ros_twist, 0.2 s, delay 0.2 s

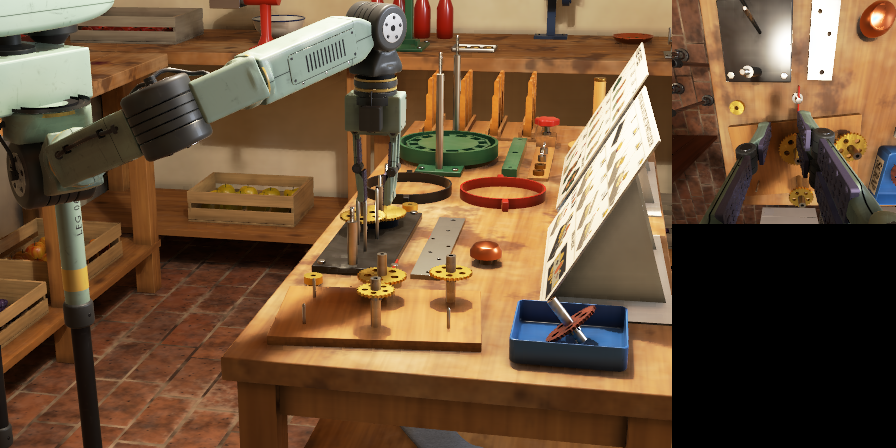R 660 243 157, 0 0 -100, 94 35 0, 28. Base. Camera 1512 -1152 603, -53 80 -29, 84 55 -1

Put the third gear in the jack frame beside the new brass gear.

twist: {linear: {x: 0.093, y: -0.122, z: -0.083}, angular: {x: 0.00, y: 0.00, z: 0.00}}
gripper: {position: 0.028}
cmd_vel: {linear: {x: 0.000, y: 0.000}, angular: {z: 0.00}}
